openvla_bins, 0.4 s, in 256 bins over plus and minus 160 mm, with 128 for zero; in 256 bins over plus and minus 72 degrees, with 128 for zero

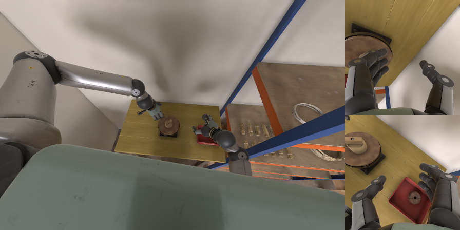R 171 54 714, -24 -22 95, 81 -58 7, 75, tips 0 -47 145, 23 45 147, 0 45 147, -23 45 146. L -99 -30 773, 13 15 98, -35 -92 18, 73, tips 0 49 145, 23 -41 146, 0 -41 147, -23 -40 146. Base. Camera 810, 0 -50 -86

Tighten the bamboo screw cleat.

128 128 128 128 128 128 151 128 128 128 128 128 128 128 128 128 128 128 128 84 95 149 157 137 119 172 128 127 128 128 126 128 128 126 128 128 126 128 128 128 128
